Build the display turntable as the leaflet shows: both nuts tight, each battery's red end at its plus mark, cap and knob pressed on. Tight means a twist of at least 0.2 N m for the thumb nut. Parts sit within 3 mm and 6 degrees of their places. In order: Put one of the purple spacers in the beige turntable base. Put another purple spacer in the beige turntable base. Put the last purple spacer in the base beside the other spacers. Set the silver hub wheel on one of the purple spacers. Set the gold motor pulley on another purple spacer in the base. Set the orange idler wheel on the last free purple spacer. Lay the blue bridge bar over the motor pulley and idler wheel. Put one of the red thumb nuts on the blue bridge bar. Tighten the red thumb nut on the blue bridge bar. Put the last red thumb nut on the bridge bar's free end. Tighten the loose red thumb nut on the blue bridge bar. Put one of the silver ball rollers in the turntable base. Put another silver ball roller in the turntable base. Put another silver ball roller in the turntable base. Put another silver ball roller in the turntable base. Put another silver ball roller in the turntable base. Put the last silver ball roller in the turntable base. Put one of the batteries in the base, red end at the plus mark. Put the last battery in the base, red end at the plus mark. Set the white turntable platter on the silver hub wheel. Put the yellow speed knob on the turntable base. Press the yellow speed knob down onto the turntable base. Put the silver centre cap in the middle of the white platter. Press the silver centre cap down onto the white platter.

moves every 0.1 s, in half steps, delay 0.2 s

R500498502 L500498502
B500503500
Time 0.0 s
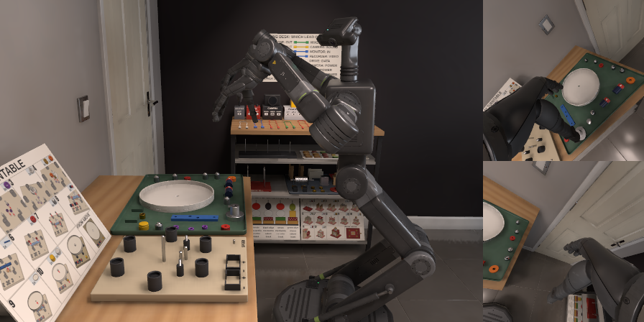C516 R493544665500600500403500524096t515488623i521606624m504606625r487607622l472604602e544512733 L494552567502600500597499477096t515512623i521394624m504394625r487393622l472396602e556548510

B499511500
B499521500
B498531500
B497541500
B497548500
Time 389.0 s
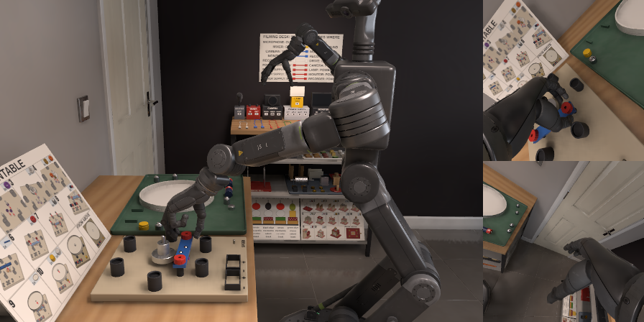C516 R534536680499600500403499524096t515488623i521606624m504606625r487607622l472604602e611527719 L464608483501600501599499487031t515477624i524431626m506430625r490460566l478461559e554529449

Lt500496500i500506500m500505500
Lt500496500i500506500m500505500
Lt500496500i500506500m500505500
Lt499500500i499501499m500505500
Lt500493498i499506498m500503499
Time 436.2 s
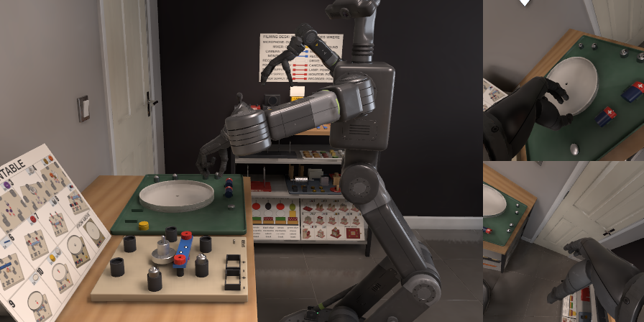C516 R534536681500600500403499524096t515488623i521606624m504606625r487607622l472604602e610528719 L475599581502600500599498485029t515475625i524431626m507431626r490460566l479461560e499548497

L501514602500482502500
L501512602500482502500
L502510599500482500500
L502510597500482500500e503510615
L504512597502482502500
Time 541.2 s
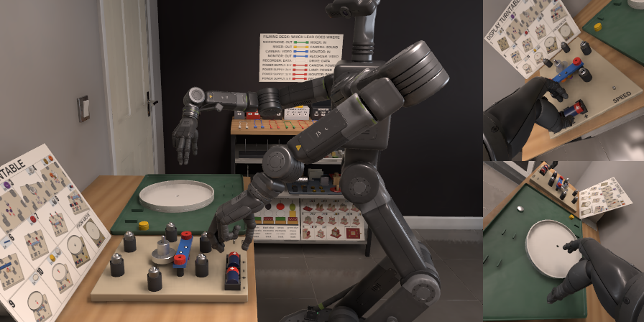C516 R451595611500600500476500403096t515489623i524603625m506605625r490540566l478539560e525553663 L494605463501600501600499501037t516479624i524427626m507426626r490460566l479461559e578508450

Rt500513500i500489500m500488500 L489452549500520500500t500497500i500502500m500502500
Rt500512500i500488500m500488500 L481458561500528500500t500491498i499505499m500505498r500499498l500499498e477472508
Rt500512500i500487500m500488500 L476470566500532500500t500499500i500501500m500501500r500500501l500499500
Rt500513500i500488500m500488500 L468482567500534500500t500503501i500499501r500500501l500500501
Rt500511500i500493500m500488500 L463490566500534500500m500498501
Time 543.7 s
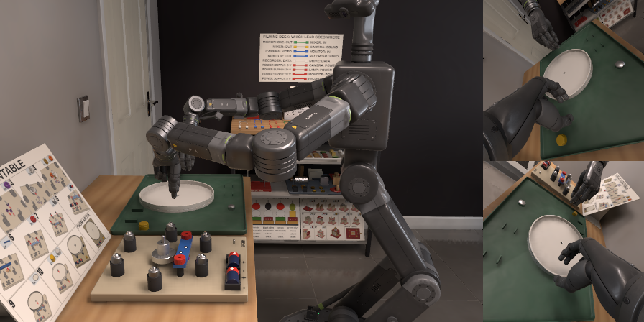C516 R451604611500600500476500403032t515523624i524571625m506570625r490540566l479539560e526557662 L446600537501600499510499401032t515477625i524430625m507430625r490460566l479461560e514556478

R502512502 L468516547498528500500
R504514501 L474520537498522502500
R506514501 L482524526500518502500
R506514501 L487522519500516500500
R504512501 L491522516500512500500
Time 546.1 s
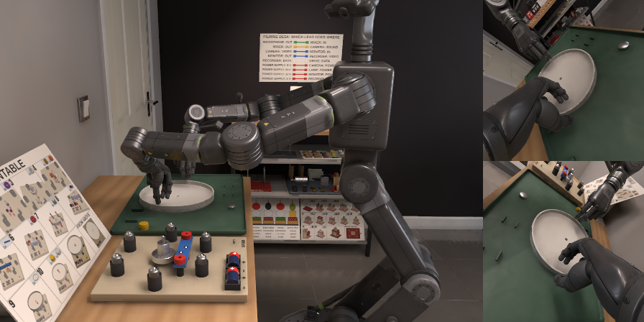C516 R451611611500600500476500403032t515523624i524571625m506570625r490540566l479539560e526560660 L436611550501600498477499403032t515477625i524430625m507430625r490460566l479461560e499557505

R502510502 L502508500
R502512500 L500512502
R504514501 L501514504
R504516501 L503514506
R503516504 L503514504
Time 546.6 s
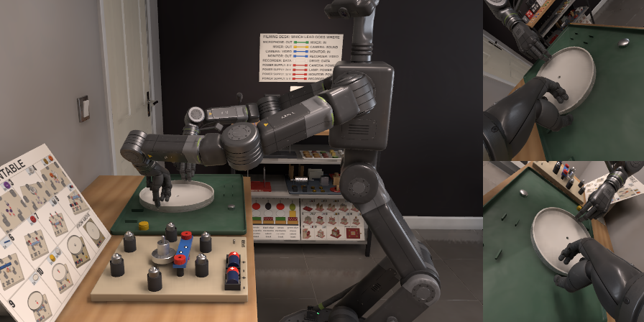C516 R451614611500600500476500403032t515523624i524571625m506570625r490540566l479539560e526561659 L435614550501600498477499403032t515477625i524430625m507430625r490460566l479461560e499558506

R502512502 L503512504
R504510499 L502510502
R504508499 L504506501
R502504500 L505502503
L505500503
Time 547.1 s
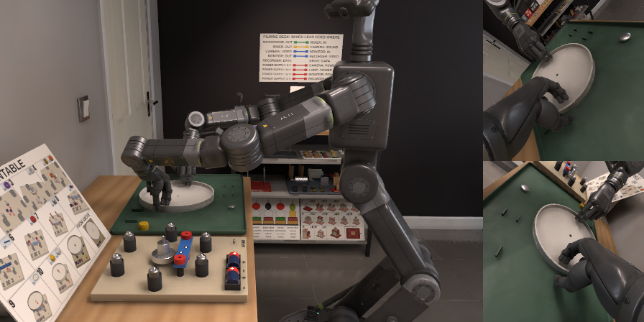C516 R451618611500600500476500403032t515523624i524570625m506570625r490540566l479539560e527562658 L435618551501600498477498403032t515477625i524430625m507430625r490460566l479461560e499560508

hold
Rm500501500
Li500499500
Rm500502501
Ri500501501
hold
R503502504t500505500i500496500m500496500 Lt500494500i500504500m500505500
R501504504i500495500m500495500
R501506504t500505500i500494500m500495500 L500500502t500495500i500505500m500505500
Rt500505500i500494500m500495500 Lt500495500i500505500m500505500
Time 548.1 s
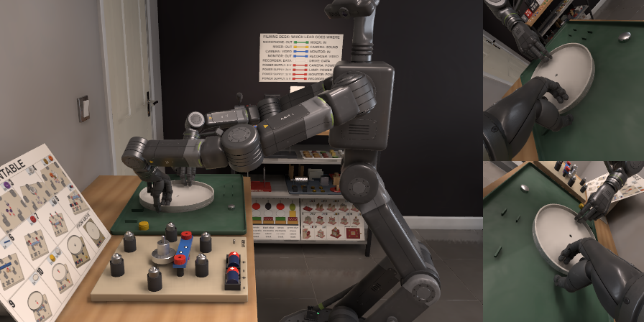C516 R451618610500600499476499403028t515526624i524569626m506568625r490540566l479539560e526562657 L436618551501600498477499403027t515474625i524431625m507432625r490460566l479461560e499560508

Rt500504500i500493500m500495500 Lt500496500i500505500m500505500
Rt500504500i499492499m500495500 L502500500t500496500i500505500m500505500
Rt500504500i499492499m500495500 Lt500495500i500506500m500505500
Rt500504500i499492499m500495500 Lt499495500i500506500m500505500
Rt500504500i500494500m500495500 Lt499495500i500506500m500505500
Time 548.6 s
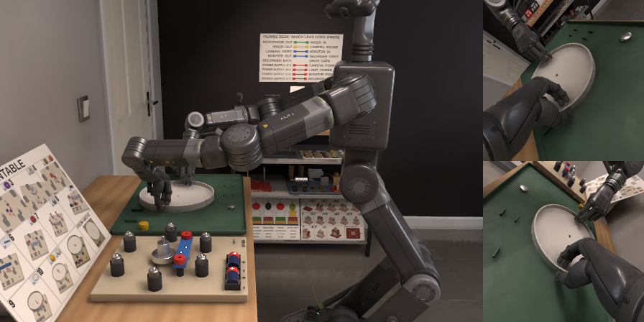C516 R451618610499600499476499403013t515532624i524561626m506560626r490540566l479539560e526562657 L435618551501600499477499403013t516467625i524438626m507440625r490460566l479461560e499560509

Rt500505500i500494500m500495500 Lt500495500i500507500m500505500
Rt499505500i500494500m500495500 Lt500500499i500507500m500505500
Rt500501499i500497499m500499499 Lt500495498i499503498m500501499
Rt501509497i499496498m500496498r500500499l500500499 Lt501486495i498505497m499504497r500500498l500500498
Rt502517493i498492496m499492495r500500497l500500497 Lt502478492i498507496m499508495r500500497
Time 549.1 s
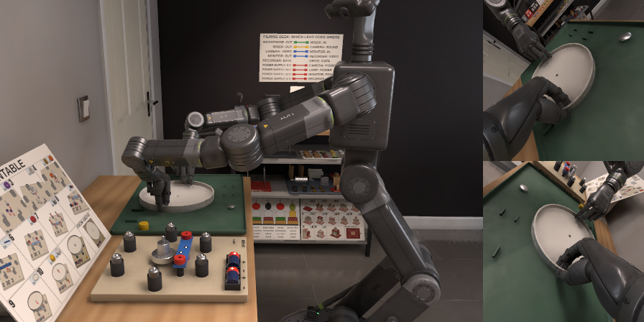C516 R451618610499600499476499403001t515537625i524553626m506553626r490540566l479539560e526562657 L435618551500600499477499403002t515463625i524446626m507447626r490460566l479461560e499560509

Rt502522490i497490495m499490494 Lt503477491i498509496m499509495r500500497l501500497
Rt502521491r500500497l501500497 Lm499510495r500500497
R505502505t502521491i497490496m499490495r500500497l501501497 L502498502r500500497l501499497
R503500504r500500497 L503496504r500500497
R503496504i498490496r500500497l500500498 L503492504r500500497l500500498
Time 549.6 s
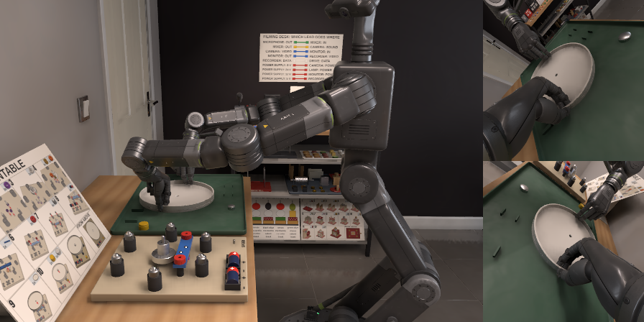C516 R451618610500600499476499403000t515539624i523552625m507553624r490540563l479539556e526562657 L435618551501600498477499403000t515460624i524447625m506447625r490460562l479461556e499560508

R503492504r500500497l500500498 L503488504r500500497l500500498
R503486504 L503484504
R502482502r499501498l500501498 L505482503
R504482499 L504482501t502479491r500499499l500499498
R504484499 L504484501
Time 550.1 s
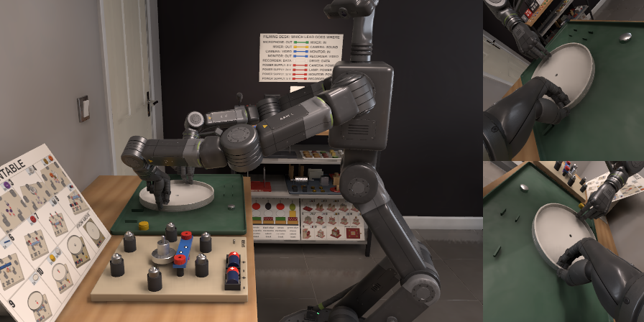C516 R451617611500600500476500403000t515539624i523552625m506553625r491540558l479540553e526561658 L435617551501600498477498403000t515460624i524447625m506447625r491460558l479460553e499559507

R502486500r500501499l500501499 L502486502
Lr499499499l500499499
R502492500 L502492502
Rr500502499
Lr500498499
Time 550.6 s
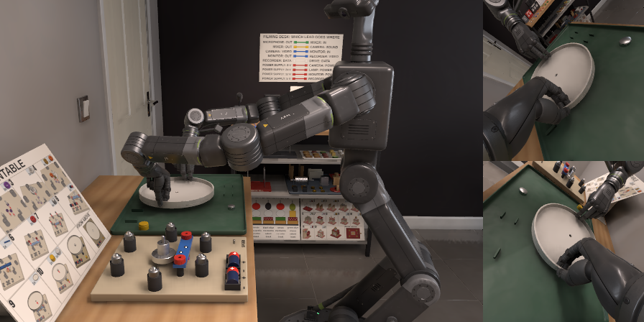C516 R451615611500600500476500403000t515539624i523552625m506552625r490541557l478542551e526561659 L435615551501600498477498403000t515460624i524447625m506447625r490459557l478459551e499559507

hold
hold
R504492499 L504492501
R506486499 L504488501
R508478501 L504480501
R510474500 L504474501
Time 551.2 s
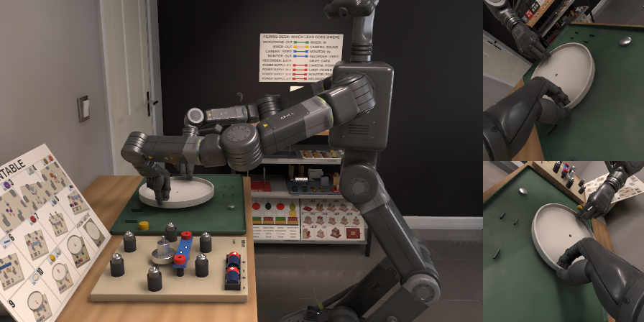C516 R451614610500600500476500403000t515539624i523552625m506552625r490543556l478542551e526560659 L435614551501600498477498403000t515460624i524447625m506447625r490457556l478458551e499559506

R508470501 L507468503
R506468501 L509466502
R508466499 L510464500e499484486
R509462496 L511462496
R511460494 L513460494
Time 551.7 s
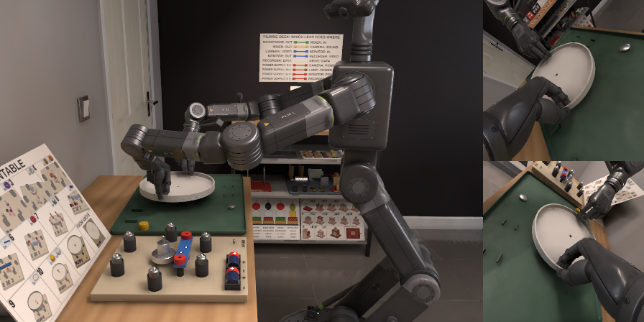C516 R452608610500600500476500403000t515539624i523552625m506552625r490543556l478542551e526558662 L436608551500600498477498403000t515460624i524447625m506447625r490457556l478458551e499556503

R509460492 L513458494
R509460492 L511456492
R509456492 L509456492
R511458492 L511458492i498508497m499511494
R511462492t503521491i498491496 L511462492
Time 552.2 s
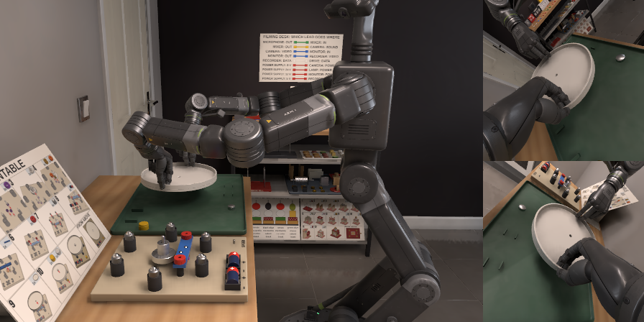C516 R454598608500600500476500403000t515539624i523552625m506552625r490543556l478542551e526555665 L438598549500600498477498403000t515460624i524447625m506447625r490457556l478458551e500553498

R509470494 L509468494
R507478497 L508478499
hold
hold
hold
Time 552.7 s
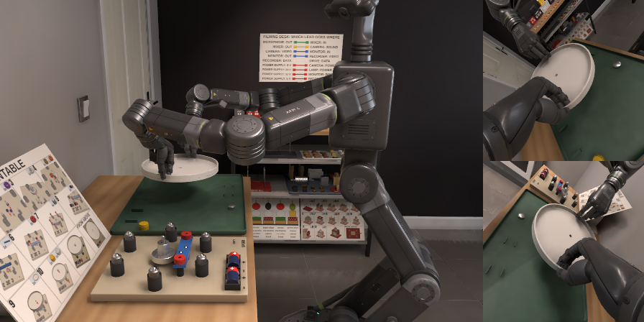C516 R455591606500600500476500403000t515539624i523552625m506552625r490543556l478542551e526553666 L440591547500600498477498403000t514460624i523447625m504447625r490457556l478458551e501551495

B500502501
B499509505
B497520510
L503496495 B496530515
B495539519
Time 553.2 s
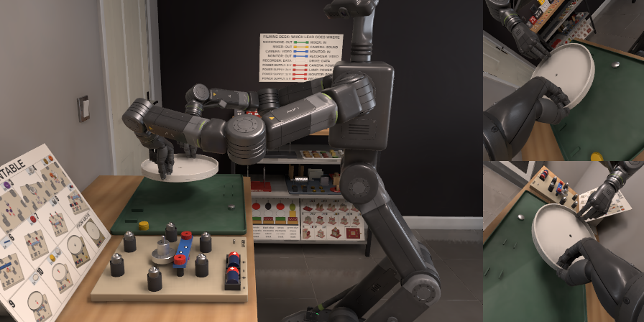C516 R455591602500600499477499403000t515539624i523552625m506552625r490543556l478542551e524553661 L440591543501600498478498402000t514460624i523447625m504447625r490457556l478458551e502551490

B494546523
Ri498492497m499490494 B493552526
B492556528
B491557529
B491557529
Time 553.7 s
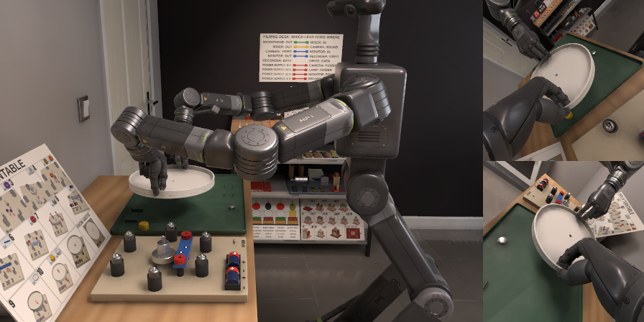C516 R451591564500600500486500401000t515539624i523552625m507552624r490543556l478542551e515553630 L442591503501600498487498401000t514460624i523447625m504447625r490457556l478458551e508551458

R504494501 Lt502479491m501511493 B492555528
B493552526
B494546523
B495539519
B496530515
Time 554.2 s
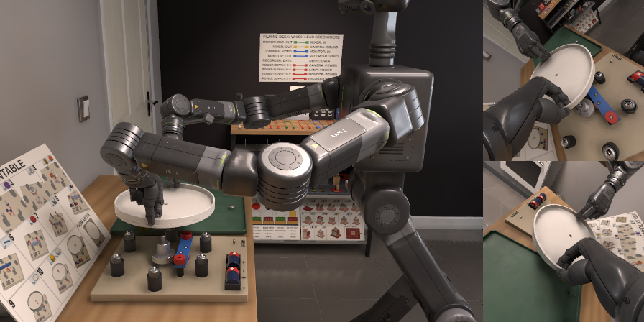C516 R452591521500600500496500400000t515539624i523552625m507552624r490543556l478542551e509553594 L449591459501600499497499400000t514460624i523447625m506447624r490457556l478458551e519551422

B497520510
B499510505
hold
hold
hold
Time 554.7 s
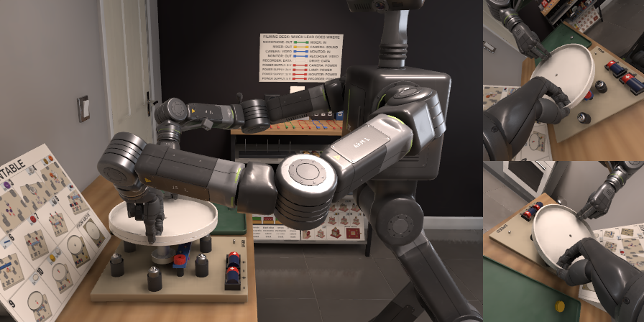C516 R453591507500600500499500400000t515539624i523552625m507552624r490543556l478542551e508553582 L452591446501600499500499400000t514460624i523447625m506447624r490457556l478458551e523551410

L504496497
hold
hold
hold
hold
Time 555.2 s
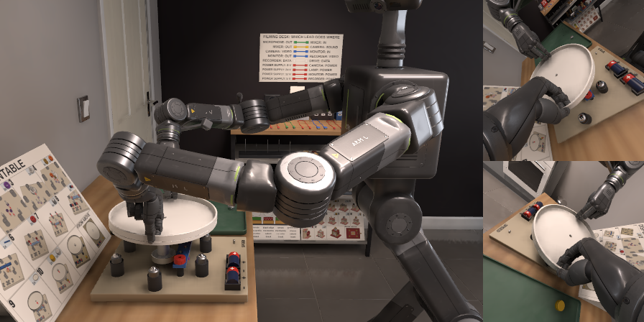C516 R453591507500600500499500400000t515539624i523552625m507552624r490543556l478542551e508553581 L452591446501600499500499400000t514460624i523447625m506448624r490457556l478458551e523551410

R502498500 L502496502
R503498493 L505498495
R505502485500500498500 L506502487500500498500
R504504479 L505504483
R504506477500500498500 L504506479500500498500
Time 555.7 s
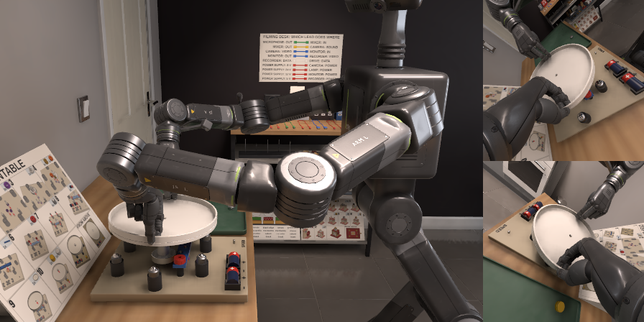C516 R453592506500600500499500400000t515539624i523552625m507552624r490543556l478542551e507553580 L452592444501600498500498400000t514460624i523447625m506448624r490457556l478458551e523551410

R504506477500500498500 L504506479500500498500
R504506479 L505506483500500498500
R503504483500500498500 L504504487500500498500
R504504489 L502502491
R503502495 L501502496
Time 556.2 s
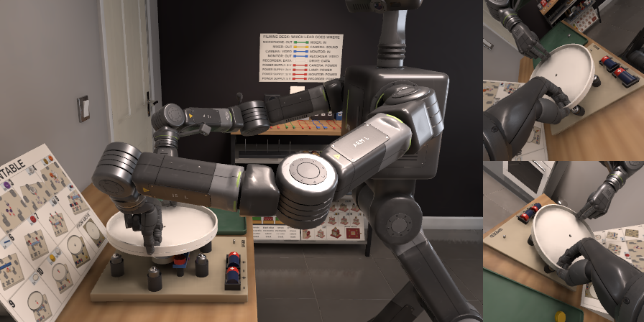C516 R453594500503600500499500400000t515539624i523552625m507552624r490543556l478542551e507553574 L452595439504600498500498400000t514460624i523447625m506448624r490457556l478458551e523551409

R502502500
L503498504
hold
L503496504
hold
